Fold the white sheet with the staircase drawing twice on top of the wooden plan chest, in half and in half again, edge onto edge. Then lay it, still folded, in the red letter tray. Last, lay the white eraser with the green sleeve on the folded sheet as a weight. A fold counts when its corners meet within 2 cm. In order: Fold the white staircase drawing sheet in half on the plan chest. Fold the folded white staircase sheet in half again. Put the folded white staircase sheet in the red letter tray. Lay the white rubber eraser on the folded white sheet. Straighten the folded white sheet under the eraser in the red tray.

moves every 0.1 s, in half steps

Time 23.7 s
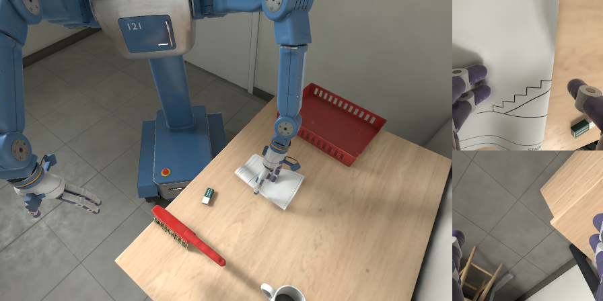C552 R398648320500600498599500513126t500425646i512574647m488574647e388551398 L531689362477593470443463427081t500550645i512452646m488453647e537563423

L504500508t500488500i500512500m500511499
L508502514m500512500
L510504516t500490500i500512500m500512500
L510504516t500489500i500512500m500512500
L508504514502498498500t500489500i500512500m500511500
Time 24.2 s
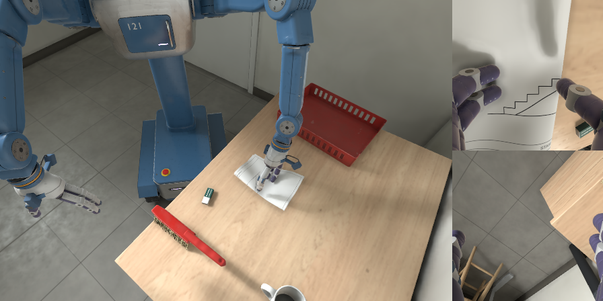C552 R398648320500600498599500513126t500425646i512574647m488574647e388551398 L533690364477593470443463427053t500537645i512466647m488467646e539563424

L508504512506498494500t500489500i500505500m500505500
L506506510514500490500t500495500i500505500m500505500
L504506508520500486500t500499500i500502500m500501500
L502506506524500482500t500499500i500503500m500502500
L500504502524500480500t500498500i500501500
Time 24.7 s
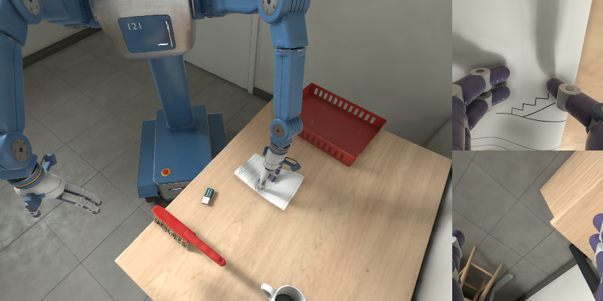C552 R398648320500600498599500513126t500425646i512574647m488574647e388551398 L534692366487598483440478423036t500528645i512475646m488475646e533564420

L500504500524500480500t500497499
L500504500524498482500m500501500
L500502502520498484500t500498500i500501500
L500502504516498486500
L500502504510500492500
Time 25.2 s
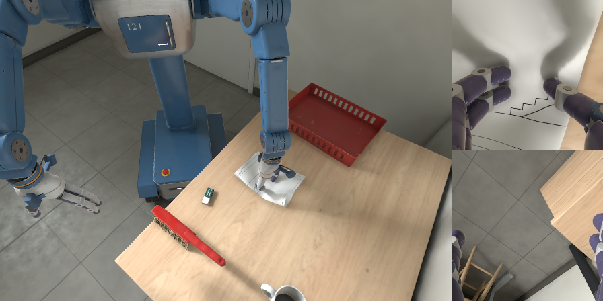C552 R398648320500600498599500513126t500425646i512574647m488574647e388551398 L534693365502600502439503421032t500525645i512476646m488476646e521566413

L500500504504500496500t500498500m500501500
L502502506t500499500
hold
hold
L502498506
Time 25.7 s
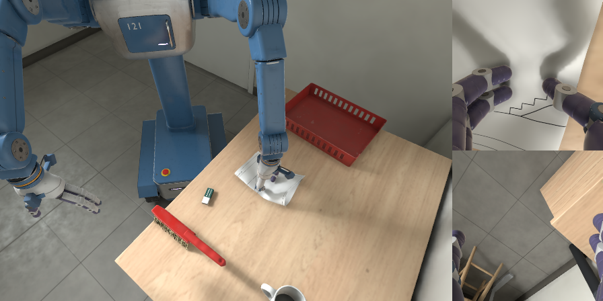C552 R398648320500600498599500513126t500425646i512574647m488574647e388551398 L533693365504600503439505421030t500524645i512476646m488476646e520567412

L502484506498500502500t500506502i500494502m500494502
L502464506496500504500t500525506i500475505m500475505
L502448506494500504500t500544502i500462502m500461502
L502444506496502502500t500542498i500462498m500461498
L502450506498514502500t500526496i500473496m500472496
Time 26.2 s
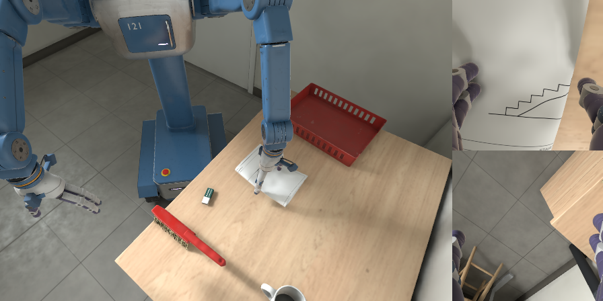C552 R398648320500600498599500513126t500425646i512574647m488574647e388551398 L533683365501600500437500422114t500567648i512437649m488436649e523559416

L502460506500528500500t500514496i500484497m500485497
L502478506500534500500t500506498i500493498
L500490506502536500500
L500496506502536498500t500500499
L500498506500538498500t500499500
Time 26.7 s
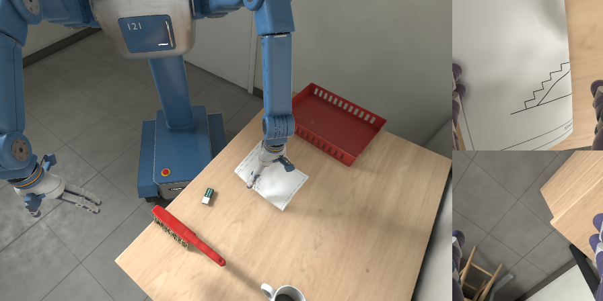C552 R398648320500600498599500513126t500425646i512574647m488574647e388551398 L533679366501600500416501446126t500575645i512426647m488427647e523555418

L502498506500536500500
L502498506500536500500
L500498506500536500500
L500498508500536498500
L500496506500536498500
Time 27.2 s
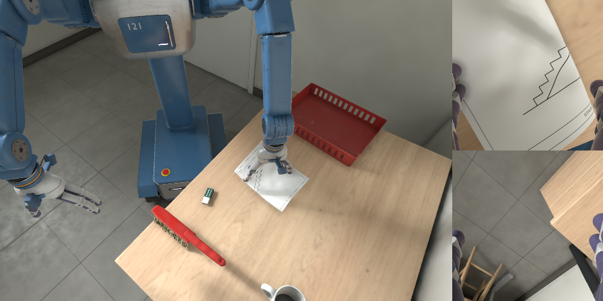C552 R398648320500600498599500513126t500425646i512574647m488574647e388551398 L533679366501600500403501478126t500575646i512426646m488427647e524555418

L502496506500536500500
L502498506500536500500
L502498506500536500500
L500498506500536498500
L500498506500536498500
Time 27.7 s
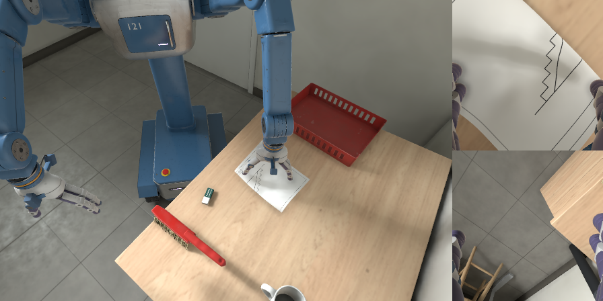C552 R398648320500600498599500513126t500425646i512574647m488574647e388551398 L533679366501600500401501512126t500575646i512426646m488427647e524554419

L500498508500536500500
L500498508500536500500
L502498506500536500500
L502498506500536498500
L500498506500534498500
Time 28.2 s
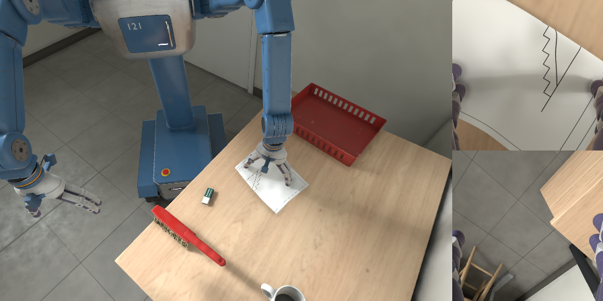C552 R398648320500600498599500513126t500425646i512574647m488574647e388551398 L533679367501600500409501541126t500575646i512426646m488427647e524554419

L500496506500534500500
L500496508500536500500
L500498506500534500500
L492504494500520498500
L484510484500506498500
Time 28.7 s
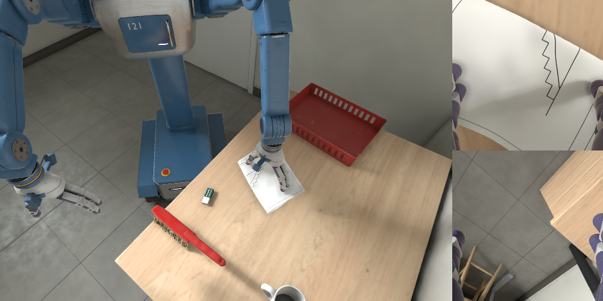C552 R398648320500600498599500513126t500425646i512574647m488574647e388551398 L531680365501600499425501566126t500575646i512426646m488427647e523555418

L478514478
L478514476
L482518482
L486520488
L490520492
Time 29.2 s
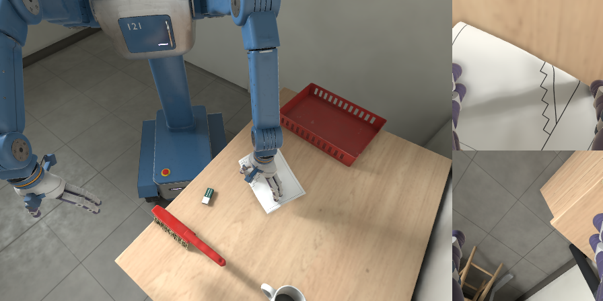C552 R398648320500600498599500513126t500425646i512574647m488574647e388551398 L526685360501600500425501566126t500575646i512426646m488427647e516560413

L494520496
L498522500
L500522504
L502518504
L502516504
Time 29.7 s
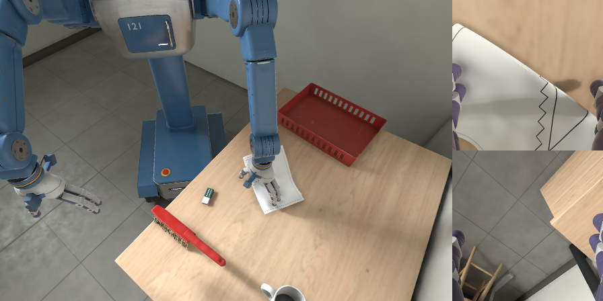C552 R398648320500600498599500513126t500425646i512574647m488574647e388551398 L526691359501600499425501566126t500575646i512426646m488427647e515565410

L500514504
L500512504
L500508504
L502506504
hold
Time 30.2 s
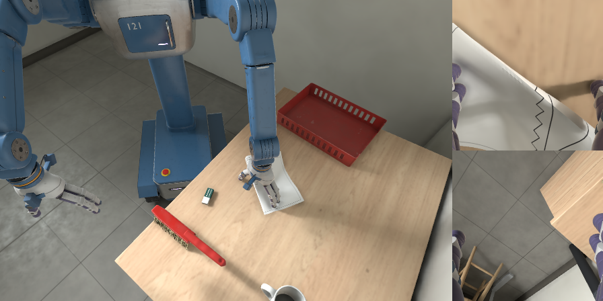C552 R398647320500600498599500513126t500425646i512574647m488574647e388551398 L526694359501600499425501566126t500575645i512426646m488426647e515568409

hold
L500496506
L502488506m500499499
L504476508
L506470510
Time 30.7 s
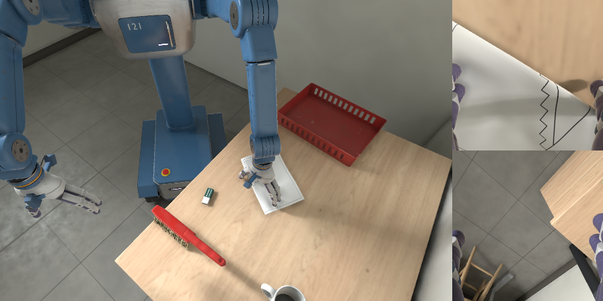C552 R398648320500600498599500513126t500425646i512574647m488574647e388552398 L526691359501600499425501566126t500575645i512426646m488426646e515566410

L504476508
hold
hold
hold
hold
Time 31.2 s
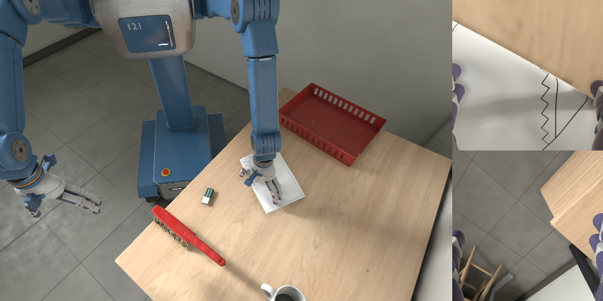C552 R398648320500600498599500513126t500425646i512574647m488574647e388551398 L526689359501600499425501566126t500575646i512426646m488425646e516564411

L504486508t500494500i500508500m500509500
L506476510t500488500i500513500m500513500
L504474508t500489500i500512500m500513500
L502478506t500491500i500512500m500512500
L500484502t500493500i500512500m500513500
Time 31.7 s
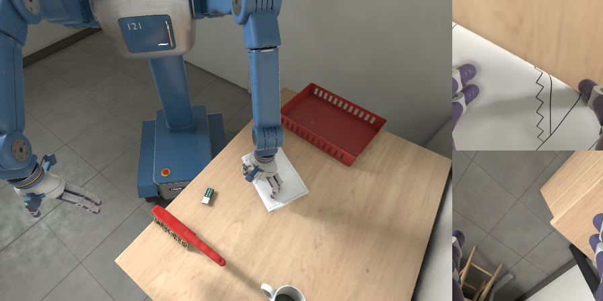C552 R398648320500600498599500513126t500425646i512574647m488574647e388551398 L527684360501600499425501566101t500561646i512443647m488443646e517560413

L496490500t500494499i500512500m500513500
L496496500t500494499i500512500m500512500
L496498498t500493500i500512500m500513500
L496502498t500492500i500512500m500512500
L496502500t500491500i500510500m500505500
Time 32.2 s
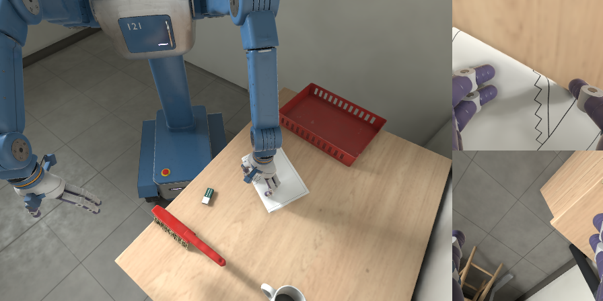C552 R398648320500600498599500513126t500425646i512574647m488574647e388551398 L526684359501600499425501566072t500550646i512461647m488462646e515560412

L498500502t500490500i500505500m500505500
Lt500490500i500504500m500504500
Lt500490500
Lt500495500i500505500m500505500
Lt500484497i500516497m500515497
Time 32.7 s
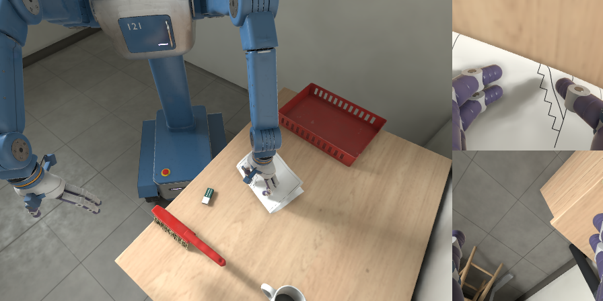C552 R398648320500600498599500513126t500425646i512574647m488574647e388551398 L525684359501600499425501566052t500537645i512468647m488468646e515560412

Lt500499500i500501500m500501500
Lt500501500i500496500m500496500
Li500492501m500492501
hold
hold
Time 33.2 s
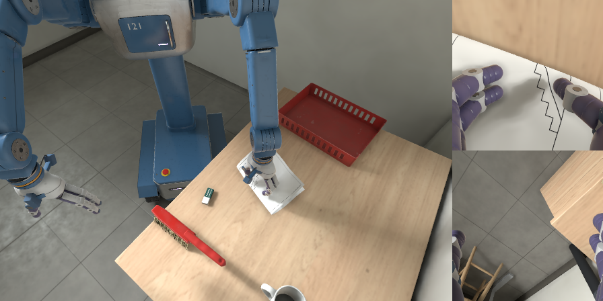C552 R398648320500600498599500513126t500425646i512574647m488574647e388551398 L525684359501600499425501566051t500535645i512467646m488467646e515560412

hold
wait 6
L498488506500504500500t500508500i500491500m500491500
L496480506500508500500t500520500i500479500m500479500
L494478506500518500500t500530500i500472500m500470500
L494482508500526500500t500529501i500469500m500469500
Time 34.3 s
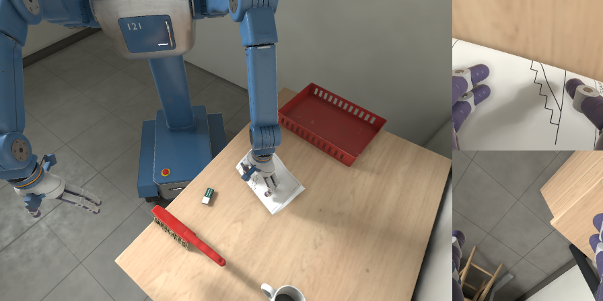C552 R398648320500600498599500513126t500425646i512574647m488574647e388551398 L524681359500600499430501571088t500554646i512448647m488447647e515558413

L494486508500528500500
L492492508500528500500i500488499m500489499
L492498506500526500500t500506499m500497500
L496502506500520498500t500504499
L498504506t500502499
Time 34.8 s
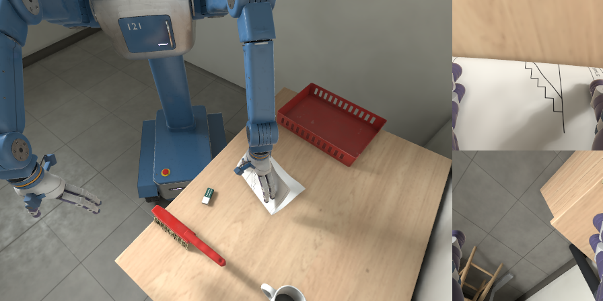C552 R398648320500600498599500513126t500425646i512574647m488574647e388551398 L523680360500600499447501585126t500574646i512426646m488426646e513556413

L500504506500502500500
hold
hold
hold
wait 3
L504504502
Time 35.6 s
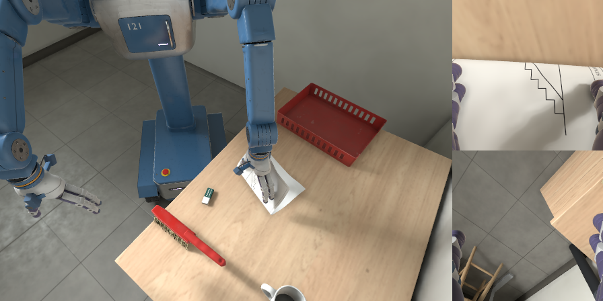C552 R398648320500600498599500513126t500425646i512574647m488574647e388551398 L522681360500600499449501586126t500575645i512426646m488426647e513557413

L508512502500502500500
L508516504
L506516504
L504516506
L502516506
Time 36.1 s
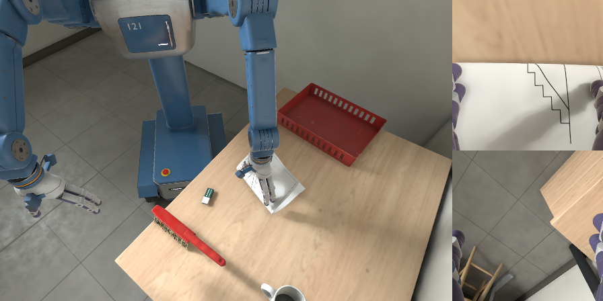C552 R398648320500600498599500513126t500425646i512574647m488574647e388551398 L524686360500600499450501587126t500575645i512426646m488426647e514560412

L500514504
L500512502
L500508504
hold
hold
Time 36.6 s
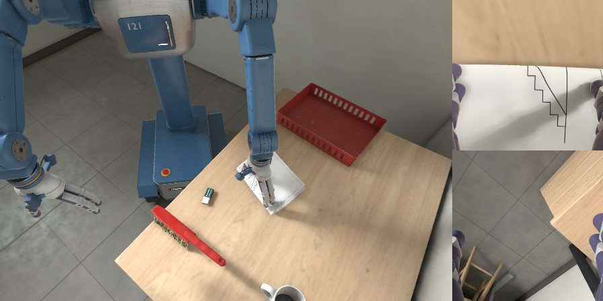C552 R398648320500600498599500513126t500425646i512574647m488574647e388551398 L524689360500600499450501587126t500575645i512426646m488426647e514563411

hold
hold
hold
hold
L500504504
L500512504
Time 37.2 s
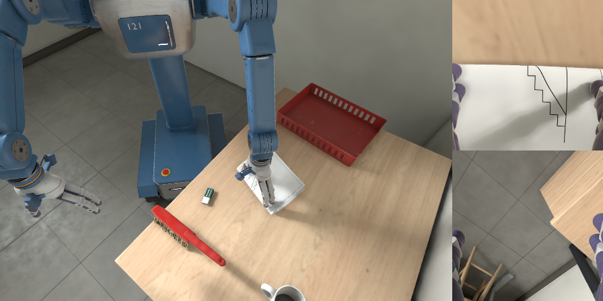C552 R398648320500600498599500513126t500425646i512574647m488574647e388551398 L524689360500600499450501587126t500575645i512426646m488426647e514563411

L502516504
L502516504
L502512504
L500510504
L500508504
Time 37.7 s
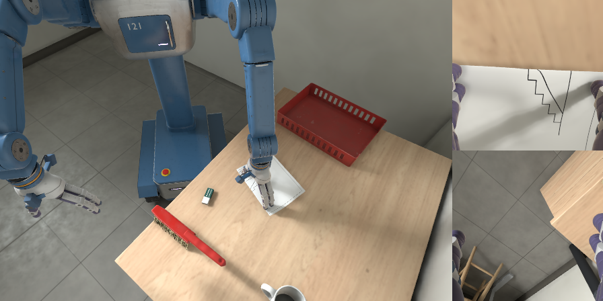C552 R398648320500600498599500513126t500425646i512574647m488574647e388551398 L524693360500600499450501587126t500575645i512426646m488426647e514567410

L500506504
hold
Lt500499501
L500496504
L500488504
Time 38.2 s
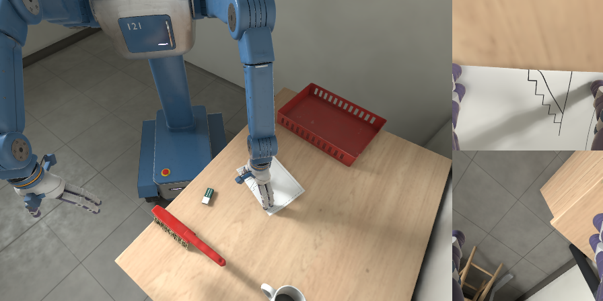C552 R398648320500600498599500513126t500425646i512574647m488574647e388551398 L524693360500600500450500587126t500575646i512426646m488426647e514567410

L502478506
L504470508
L504478506
L502490504
hold
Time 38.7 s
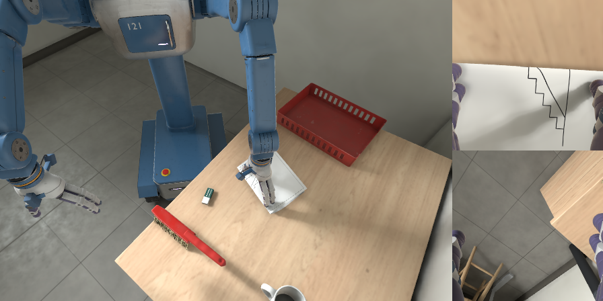C552 R398648320500600498599500513126t500425646i512574647m488574647e388551398 L524689360500600499450501587126t500575646i512426646m488426647e515563411

hold
hold
L500496506t500499500i500502500m500501500
L502486510500498498500t500488500i500512500m500512500
L502476512500496498500i500512500
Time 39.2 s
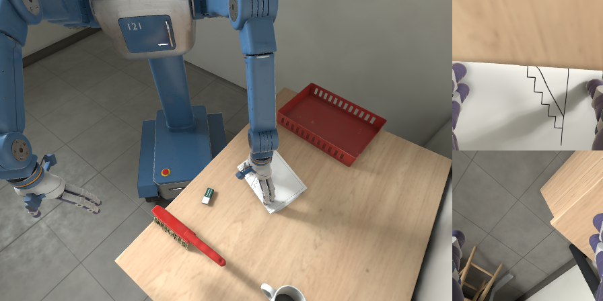C552 R398648320500600498599500513126t500425646i512574647m488574647e388551398 L524687361501600499449501586117t500568647i512434647m488434647e515562411

L502474510t500490499i500511499m500510499
L500478506t500493499i500511500m500510499
L498484502t500494500i500512500m500511500
L496492500500500500500t500494500i500513500m500512500
L496496500t500494500i500512500m500512500
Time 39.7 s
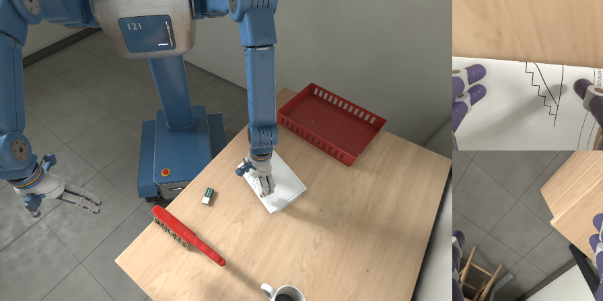C552 R398648320500600498599500513126t500425646i512574647m488574647e388551398 L524684361501600499449501586088t500556646i512452647m488450647e515558413

L496498502t500493500i500512500m500512500
L494500502t500492500i500512500m500512500
L494502500t500491500i500505500m500510500
Lt500491500i500505500m500505500
Lt500491500i500503500m500504500
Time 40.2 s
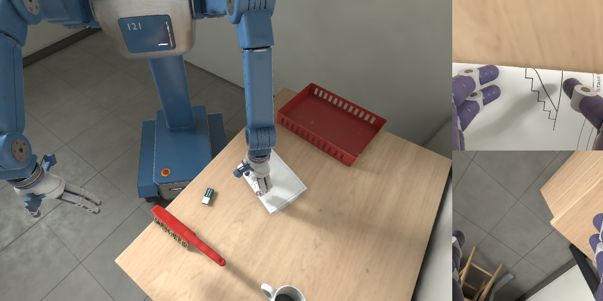C552 R398648320500600498599500513126t500425646i512574647m488574647e388551398 L522684360501600499449501586063t500544646i512464647m488464647e513559412

Lt500491500
Lt500495499i500505499m500506499
Lt500484496i500514497m500514497
Lt500494499i500504500m500504500
Lt500501501i500496501m500495501
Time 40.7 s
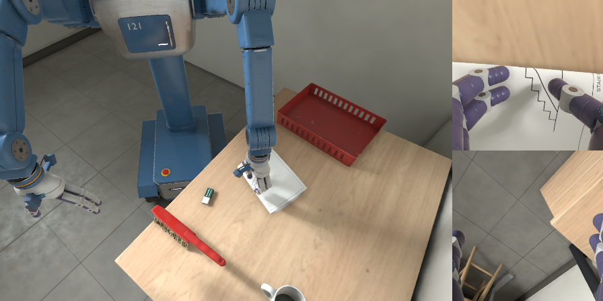C552 R398648320500600498599500513126t500425646i512574647m488574647e388551398 L522684360501600499449501586040t500530644i512473646m488473646e513559412

L508502506500502500500
L516510510500506500500
L516516510t500501500
L510518506498502498500
L504520504
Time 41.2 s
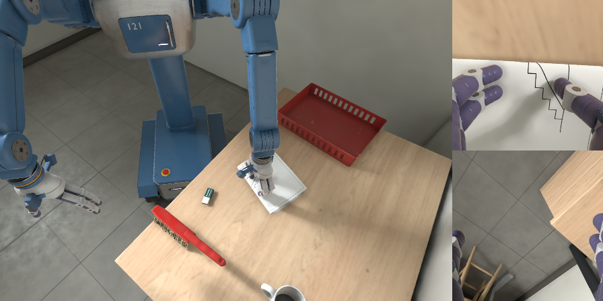C552 R398648320500600498599500513126t500425646i512574647m488574647e388551398 L525688361501600499451502587051t500535645i512467646m488466646e515561412

L500520504
L500518506500500500500
L500514504
L500512504
L500510504
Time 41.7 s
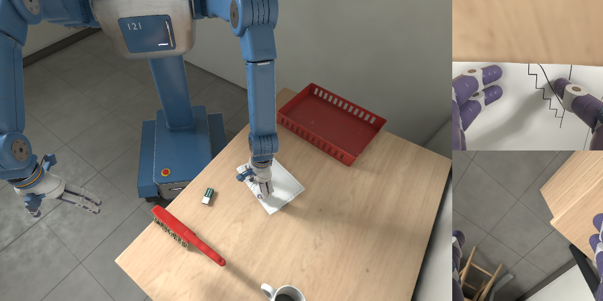C552 R398648320500600498599500513126t500425646i512574647m488574647e388551398 L525693361500600499451501587051t500535645i512467646m488466646e515565410

L502508504
L502506504
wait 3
Lt500500501
L500506504t500498501i500502500m500502500
L500508504t500495500i500505500m500505500
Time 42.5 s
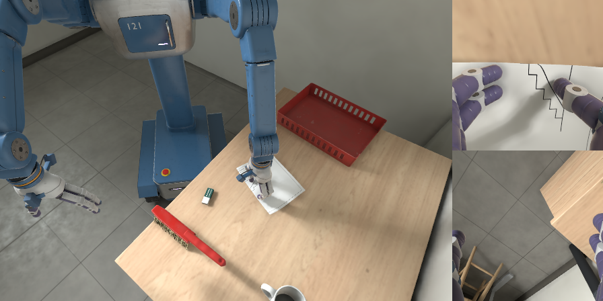C552 R398648320500600498599500513126t500425646i512574647m488574647e388551398 L525693361500600499451501587051t500535645i512467646m488466646e515566410

L500510502500500500500
Lt500495500i500505500m500505500
Lt500500501i500505500m500505500
Lt500501500i500505500
Li500505500m500505500
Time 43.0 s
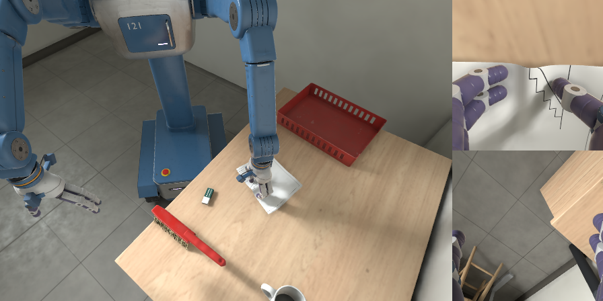C552 R398647321500600498599500513126t500425646i512574647m488574647e388551398 L525693361500600499452500588045t500534645i512473647m488471646e515567410

L500510506i500505500m500505500
Li500505500
Li500505500m500504500
Li500505500m500504500
Li500505500m500504500
Li500505500m500501500
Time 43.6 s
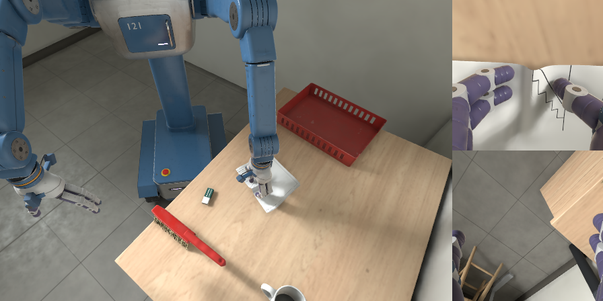C552 R398647320500600498599500513126t500425646i512574647m488574647e388551398 L525693360500600499452501588039t500535645i512479647m488477646e515567410

Li500505500m500499500
Li500505500
Lt500498500i500502499m500501500
Lt500486498i500510497m500510498
Lt500475493i500518493m500518494
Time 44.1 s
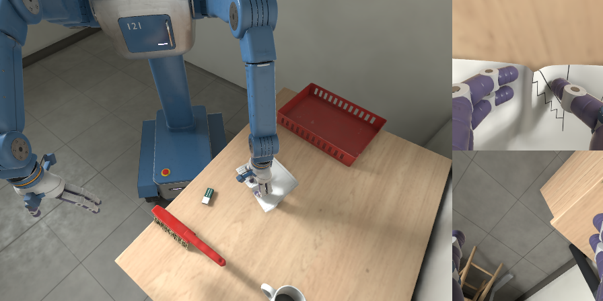C552 R398647321500600498599500513126t500425646i512574647m488574647e388551398 L525693361500600499452501588029t500530644i512486645m488480645e515567410

Lt500470490i500521492m500522492
Lt500475490i500517493m500520492
Lt500485494i500512496m500516495
Lt500485495
L500500506t500485494i500513496m500512496
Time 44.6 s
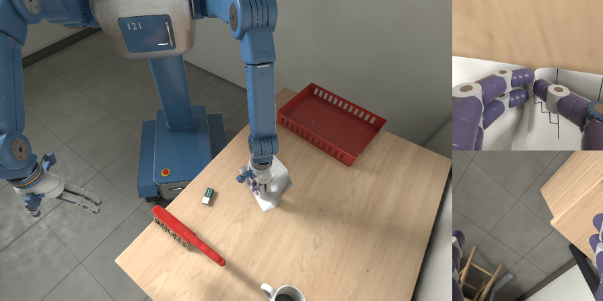C552 R398647320500600498599500513126t500425646i512574647m488574647e388551398 L525694361500600499451501587000t500513641i512497642m488495642e515567410

L500498506t500483493i500514495m500513495
L502496504m500514495
L502492504t500482491i500515493
L500490504t500481491i500515493m500515494
L500490504t500480490i500515492
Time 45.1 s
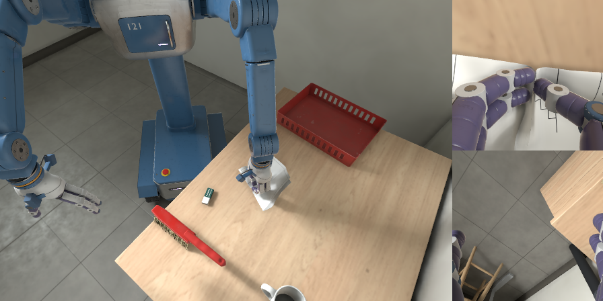C552 R398648320500600498599500513126t500425646i512574647m488574647e388551398 L525692361500600499451501587000t500514642i512499643m488497643e515566410

L500490504i500515492m500515493
L502488504t500479489i500516492
L502482504
L500472506
L500460506
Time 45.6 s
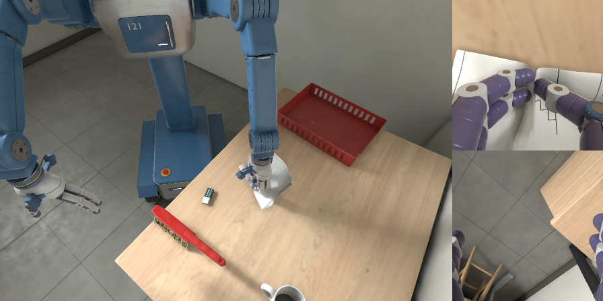C552 R398648320500600498599500513126t500425646i512574647m488574647e388551398 L524688361500600499452501587000t500514642i512499643m488497643e515563411

L502450504m500515492
L502452504
L502456504
L500472504
hold
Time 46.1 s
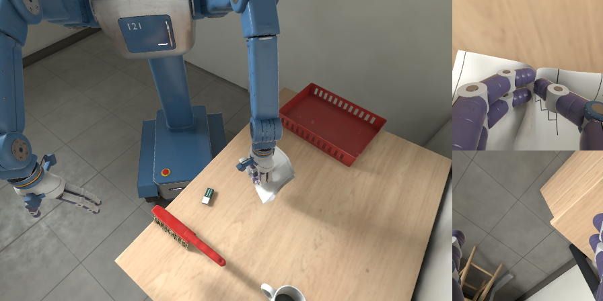C552 R398648320500600498599500513126t500425646i512574647m488574647e388551398 L524678361500600499452501587000t500514642i512499644m488497643e516554415

hold
L502498504
L502500504
L502514506
L502534506
L502546504
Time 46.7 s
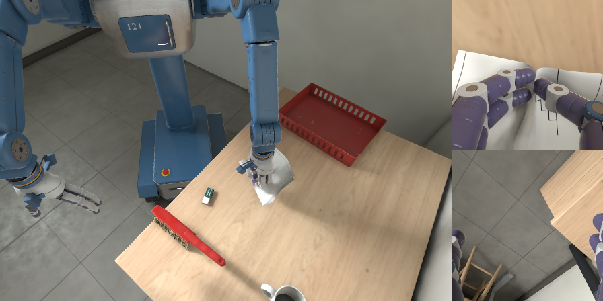C552 R398648320500600498599500513126t500425646i512574647m488574647e388551398 L525683361500600499451501587000t500514642i512499644m488497643e516557414

L500546502
L500536504
L500528506
L502516504
L502506504
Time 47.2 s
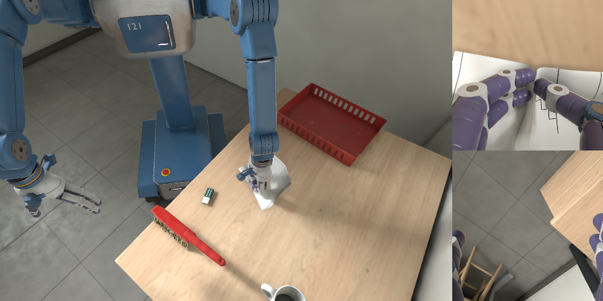C552 R398648320500600498599500513126t500425646i512574647m488574647e388551398 L525691361500600499452501587000t500514642i512499644m488497643e515565411

hold
hold
L500494504
L500492504t500487494i500506496m500505497
L500490504t500509502i500481503m500481503
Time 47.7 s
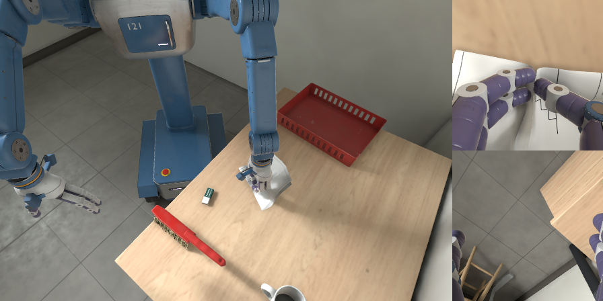C552 R398648320500600498599500513126t500425646i512574647m488574647e388551398 L525691361500600499452501587000t500514642i512499643m488496643e515564411

L502488504t500529503i500462504m500465504
L502486504t500534503i500457503m500460503
L502486504i500471500
L500486504i500485499
L500486504t500503500
